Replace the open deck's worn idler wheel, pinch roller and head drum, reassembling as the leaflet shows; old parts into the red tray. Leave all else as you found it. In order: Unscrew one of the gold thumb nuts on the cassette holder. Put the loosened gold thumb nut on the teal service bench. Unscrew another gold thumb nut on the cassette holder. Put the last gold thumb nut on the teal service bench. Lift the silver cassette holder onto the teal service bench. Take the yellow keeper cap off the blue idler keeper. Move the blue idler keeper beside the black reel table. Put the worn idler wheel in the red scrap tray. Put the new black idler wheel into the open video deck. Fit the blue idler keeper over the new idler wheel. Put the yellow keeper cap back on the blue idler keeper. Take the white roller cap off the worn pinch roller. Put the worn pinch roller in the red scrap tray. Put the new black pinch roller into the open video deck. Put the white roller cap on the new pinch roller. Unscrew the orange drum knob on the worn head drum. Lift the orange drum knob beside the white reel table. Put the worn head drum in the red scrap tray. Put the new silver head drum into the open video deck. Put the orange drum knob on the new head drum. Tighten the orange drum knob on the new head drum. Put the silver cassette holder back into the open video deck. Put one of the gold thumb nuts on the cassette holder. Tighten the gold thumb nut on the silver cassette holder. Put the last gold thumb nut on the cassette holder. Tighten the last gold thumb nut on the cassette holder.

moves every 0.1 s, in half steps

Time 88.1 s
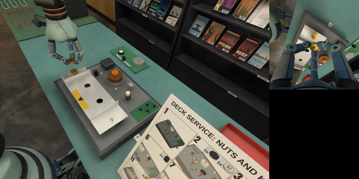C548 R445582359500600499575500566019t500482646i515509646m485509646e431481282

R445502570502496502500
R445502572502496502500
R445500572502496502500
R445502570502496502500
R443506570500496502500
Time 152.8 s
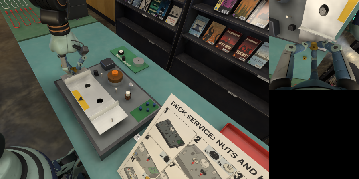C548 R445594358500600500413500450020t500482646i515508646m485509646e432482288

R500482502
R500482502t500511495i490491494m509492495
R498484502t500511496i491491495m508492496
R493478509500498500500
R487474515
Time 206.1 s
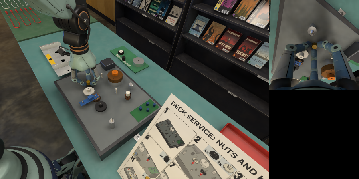C548 R458607354500600500577500564019t500483646i515509646m485509646e436484296

R502474500i501500500
R502464498
R502454494m499501500
R503450486500502500500
R508464469t500499500
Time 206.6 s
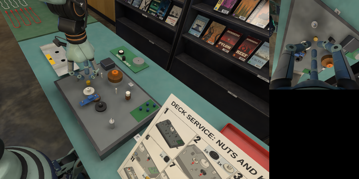C548 R459596352500600501578500563020t500482646i516509646m484509646e433482288

R513482453
R516494447
R516498445
R516500443
R516502447
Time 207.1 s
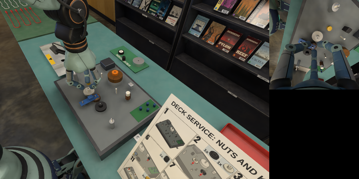C548 R463594337499600501578500563021t500481646i516509646m484509646e427480278

R515508457
R510514469
R505514486
R502512496
hold
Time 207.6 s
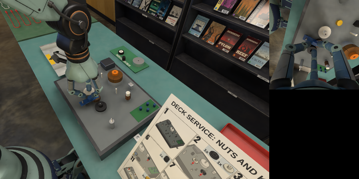C548 R465597332500600500578500563021t500481646i516509646m484509646e425480277

R500502500
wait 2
R500502500
R502504500
R502506500
R502508500
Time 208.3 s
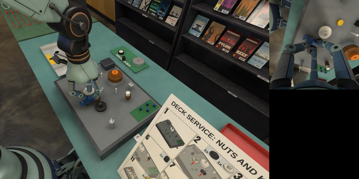C548 R465598332500600500578500563021t500481646i516509646m484509646e426480278

R500510500
R500510500
R502508500
R502506502
R500506502
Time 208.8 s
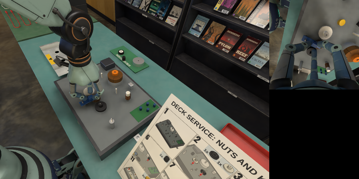C548 R466600332500600500578500563021t500481646i516509646m484509646e427480279

hold
R500504500
R500506498
hold
R500504500
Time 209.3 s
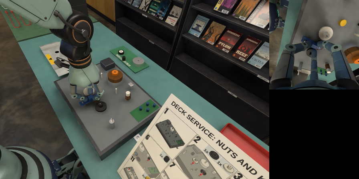C548 R466602332500600500578500563021t500481646i516509646m484509646e428480280

R500504500
R500506500
hold
hold
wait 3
R500498500t500504500i496497500m504498500
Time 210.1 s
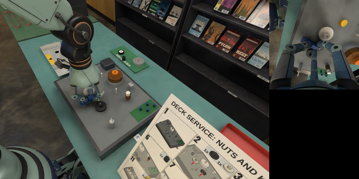C548 R466603332500600500578500563021t500481646i516509646m484509646e428480281

hold
Rt500504500m504498500
Rt500501500i499499500m501499500
Rt500503498i495497497m505497497
Rt500506497i490495495m509495495
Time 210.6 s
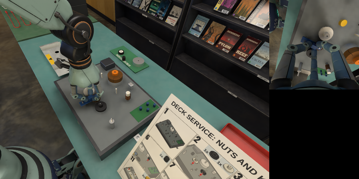C548 R466602332500600500578500563015t500485646i513507647m487508646e428480280

Rt500508496i488494494m511494494
hold
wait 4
R500498500
R500496500
R500494500
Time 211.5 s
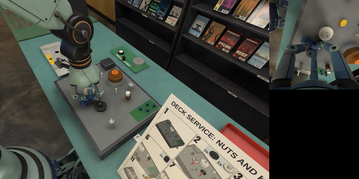C548 R466602332500600500578500563013t500485646i512507646m487507646e428480280

R500492500
R500492500
R500492500
R500492502
R500492502
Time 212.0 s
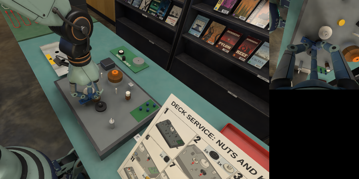C548 R466600332500600500578500563013t500485646i512507646m487507646e427480279

R500490500
R500490500
R502494500
hold
hold
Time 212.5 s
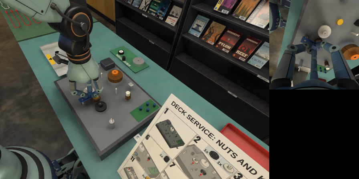C548 R466598332500600500578500563013t500485646i512507646m487507646e426480278

hold
R500494500
R502486498
R509482491
R519484487
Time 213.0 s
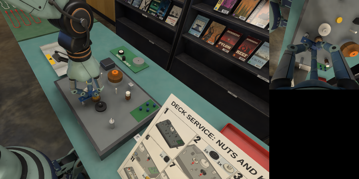C548 R467595331500600501578500563013t500485646i512507646m487507646e425480276

R535490480
R546496475
R550500471
R548500471
R548502471
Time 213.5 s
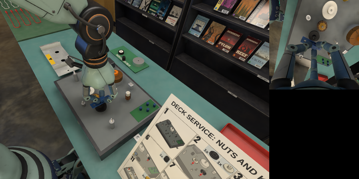C548 R479594323499600501578500563013t500485646i512507646m487507646e425480279

R546508475
R535522484
R523536490
R512538495
R504534498
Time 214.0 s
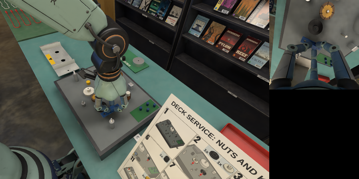C548 R487602320499600500578500563013t500485646i512507646m487507646e432481285

R500522498
R500512500
Ri489496494m511496494
R500502500
hold
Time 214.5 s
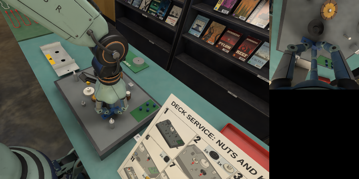C548 R487604320500600500578500563013t500486646i512507646m487507646e434482286

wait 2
R500502500
R500504500
R498506500
R498506500
R500506500
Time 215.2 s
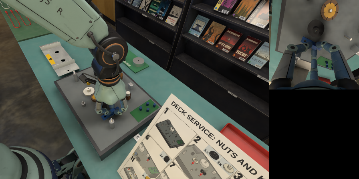C548 R486606320500600500578500563013t500486646i512507646m487507646e434482287

R500506500
R500506500
R500504500
R500504500
R500506500
R500500500
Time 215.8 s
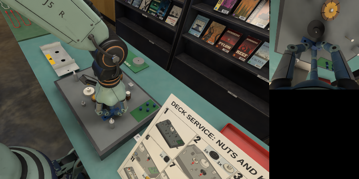C548 R486607320500600500578500563013t500486645i512507646m487507645e435482287

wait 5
Rt500504498i492497496m508497497
Rt500501499i498499499m502499499
Rt500499500i501501500m499501500
Rt500498500i502501500m498501500
hold
hold
hold
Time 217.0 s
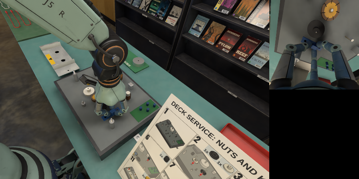C548 R486607320500600500578500563018t500484646i515508646m485509646e435482287

hold
R500492500
R500484500
R498476500
R498474500t500496500i503502500m498501500
R500478500i504502500m497502500
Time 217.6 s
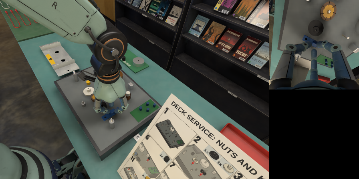C548 R486602320500600500578500563019t500483646i515509646m485509646e432481285

R500482500t500493501i506504501m495503501
R496476504
R491470509t500494501i505503501m494503501
R477474522i504502500
R464486534t500495500i505503500m495503500
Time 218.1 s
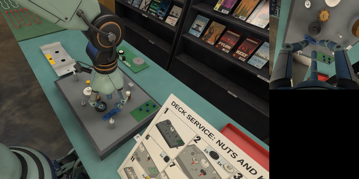C548 R484596322500600500578500563035t500474647i522513647m478513647e427480282

R457494541t500496500
R455500543i503502500m497502500
R455504541t500498500i502501500
R459508539
R472516528
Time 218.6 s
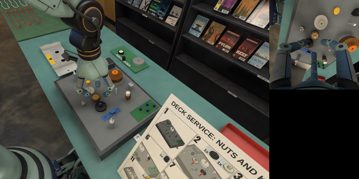C548 R472596333500600500578500563044t500470647i526515647m474515647e428480280

R485522515
R494520506
R498512502
R500506502
hold
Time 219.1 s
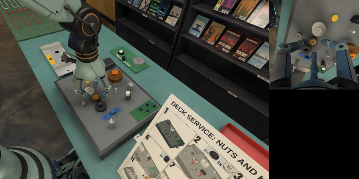C548 R470600336500600500578500563045t500470647i526515647m474515647e430481283

hold
hold
R500502500
R500506500
R500510498
R500512498
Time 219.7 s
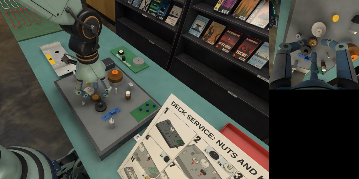C548 R470601336500600500578500563045t500470647i526515647m474515647e431481284

R502512500
R502512500
R500512500
R500510500
R500508500
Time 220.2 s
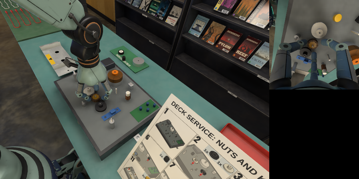C548 R470604336500600500578500563045t500470647i526515647m474515647e432481286

R498508500
R498508500
R500508500
R500508500
R500506500
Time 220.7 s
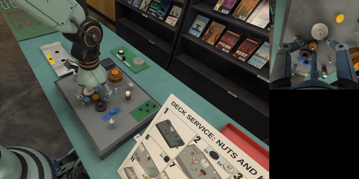C548 R470607336500600500578500563045t500470647i526515647m474515647e433482287

hold
hold
R500500498t500502500i498499500m502499500
R498500498t500504499i495497498m505497498
R498500498t500505500i496498500m504498500
R498500498t500503499i496498499m504498499
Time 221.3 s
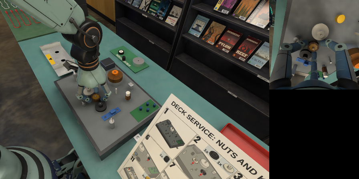C548 R470607335500600500578500563037t500474646i523513646m477513646e433482287

Rt500503501i498499501m503499501
Rt500504500i497498500m504498500
Ri497498500
Rt500499500i496498500m500499500
R500500500i496498500
Rt500505498i497498498m505497498
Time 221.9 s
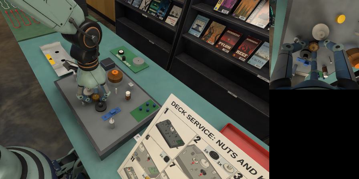C548 R469607335500600500578500563032t500474647i519511647m479512647e433482287

Rt500510497i494496497m510495496
Rt500509497i493496496m510495496
Ri492495496m509494496
hold
Ri492496497
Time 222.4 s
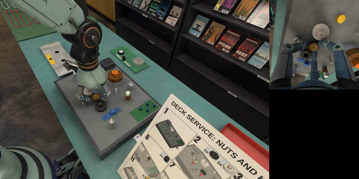C548 R469607335500600500578500563029t500476646i518511646m481512646e433482287

hold
hold
R500496500
R500492500
R500492500
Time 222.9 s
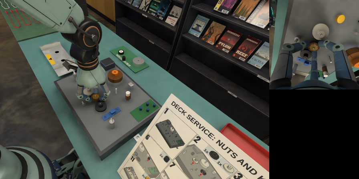C548 R469606335500600500578500563029t500476646i518511646m481512646e433481286

R500490502
R500488502
R500484502
R500482502
R500482500
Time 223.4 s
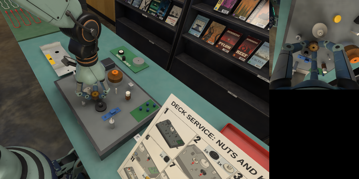C548 R469602335500600500578500563029t500476646i518511646m481512646e431481284

R500482500
R500484500
hold
R500498500
R500500500
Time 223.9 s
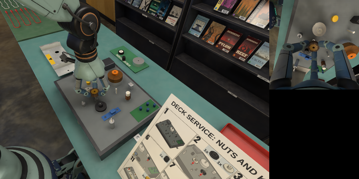C548 R469599335500600500578500563029t500476646i518511646m481512646e429481282

hold
R500498500
R500492500500502500500
R500486500500506500500
R500474500500506500500
R504462500500506500500
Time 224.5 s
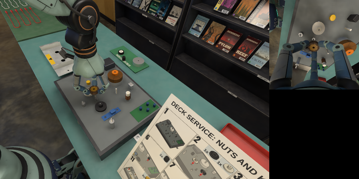C548 R469595335500600501580500560029t500476646i518511646m481512646e428480280

R516454501500508500500i493497497m509493496
R532454506500510500500
R557468512500510500500
R579488515500508500500
R587500516500508500500t500508497i492496496m510493495
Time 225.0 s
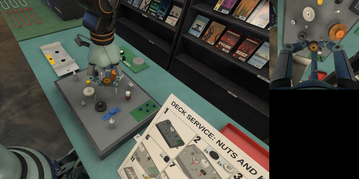C548 R484587338499600501585500553029t500476646i518511646m481512646e429481283

R587502516498510500500t500509497i491495496m511492495
R587500516498512498500t500510496i489495495m513491493
R585498514500512498500m513491494
R587500514502512498500i490495496
R583504514500512498500
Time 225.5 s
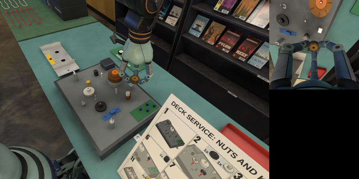C548 R507587342499600501590501544029t500477646i517512646m481511646e444485294

R585504512500512498500
R589502508500512498500
R588502498500512498500
R583506488500512498500
R581508477500512498500
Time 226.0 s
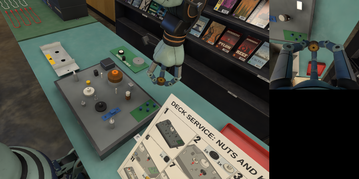C548 R531588341499600500594501533029t500477646i517512646m481511646e459494301

R578510467500514498500
R573510457502514498500
R569510449500512498500
R562512440500512498500
R558514436500512498500
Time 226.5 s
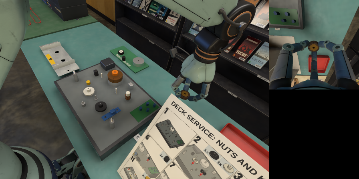C548 R550591327500600501598500521029t500477646i517512646m481511646e471501299

R556514436500512500500
R560516438500514500500
R562516438500512498500
R560514438498512498500i491494496
R560512438498512498500
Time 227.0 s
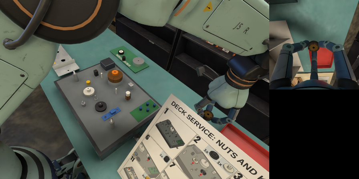C548 R566595310500600500600500509028t500477646i518511646m481511646e483509294

R562512438500512498500
R562514438500510500500
R558520438500510500500
R551536446500510498500
R541552455500510498500
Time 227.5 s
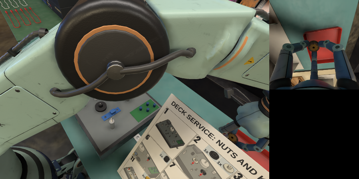C548 R581601294500600501600500499028t500477646i518511646m481511646e495521287

R524558472500510500500
R509560487500508500500
R502550496500508498500
R500540500500508498500
R500526500500506498500
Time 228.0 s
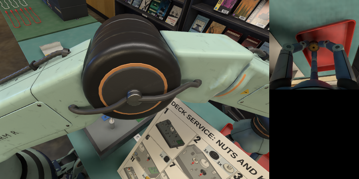C548 R583615292500600501600500491028t500477646i518511646m481511646e500529286

R500514500498506500500
R500504502
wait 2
R500500500
hold
R502504500
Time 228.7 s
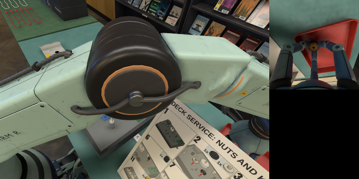C548 R583616292500600500599500489028t500477646i518511646m481511646e500529286

R502508502
R502508502
R502508502
R500508502
R500506500
